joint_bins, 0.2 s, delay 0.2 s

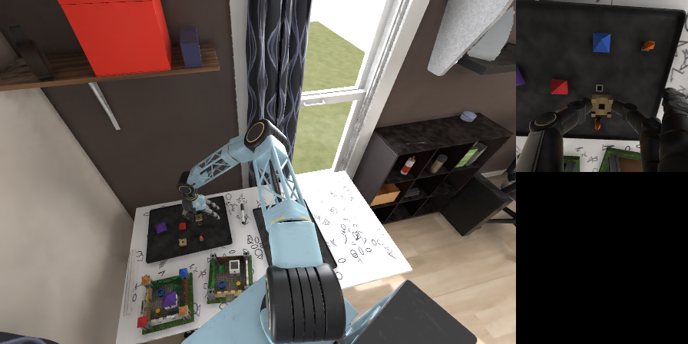R joints 35 86 49 87 98 -49 -19, 757 -28 89, 0 0 -100, -40 -92 0, 28, tips 0 -27 175, 30 107 171, 0 24 178, -30 100 174. Torso joints 727. Base. Camera 4 154 1170, 55 -43 -72, -62 -79 0

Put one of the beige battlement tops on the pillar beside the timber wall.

137 119 123 151 118 136 146 23 128 128 128 128 128 128 128 128 128 128 128 128 128 128 128 128
